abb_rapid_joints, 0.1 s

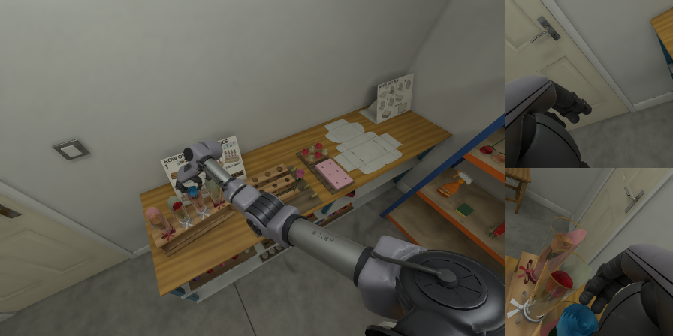R joints 51 3 45 34 -74 -56, 690 -207 325, 0 4 -100, 62 78 3, 38, tips 15 19 124, 23 73 126, 5 72 125, -12 41 59, -27 39 54. L joints 0 22 116 18 -78 10, 476 359 333, 0 0 -100, -100 0 0, 96, tips 15 12 123, 26 -105 124, 5 -106 125, -16 -106 122, -40 -102 103. Torso joints 677. Base. Head -48 52. Camera 210 -56 1024, 41 -46 -79, -74 -67 0
T_ROB_R: MoveAbsJ [51.2,2.9,44.8,34.1,-74.5,-56.0], vmax, fine, tool0;
T_ROB_R: g_MoveTo 37.7;
T_ROB_R: Set_thumb [15.2,19.5,123.9];
T_ROB_R: Set_index [22.8,72.7,125.8];
T_ROB_R: Set_middle [5.0,71.7,125.3];
T_ROB_R: Set_ring [-11.6,41.2,59.0];
T_ROB_R: Set_little [-27.4,38.6,53.5];
T_ROB_L: MoveAbsJ [0.4,22.0,115.7,17.9,-77.6,9.6], vmax, fine, tool0;
T_ROB_L: g_MoveTo 96.0;
T_ROB_L: Set_thumb [15.0,12.0,123.1];
T_ROB_L: Set_index [25.9,-105.4,124.4];
T_ROB_L: Set_middle [5.0,-106.2,125.3];
T_ROB_L: Set_ring [-16.1,-106.3,121.7];
T_ROB_L: Set_little [-39.7,-102.0,103.2];
Set_torso [677.4];
Set_base [0.0,0.0,0.0];
Set_head [-48.1,52.0];

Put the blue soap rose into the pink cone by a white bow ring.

T_ROB_R: MoveAbsJ [51.3,2.9,43.7,34.2,-73.6,-56.6], vmax, fine, tool0;
T_ROB_R: g_MoveTo 22.8;
T_ROB_R: Set_thumb [15.9,25.4,123.0];
T_ROB_R: Set_index [22.9,68.6,125.2];
T_ROB_R: Set_middle [5.0,69.7,124.7];
T_ROB_R: Set_ring [-11.5,41.2,58.9];
T_ROB_R: Set_little [-27.4,38.7,53.5];
Set_base [0.1,0.2,0.0];
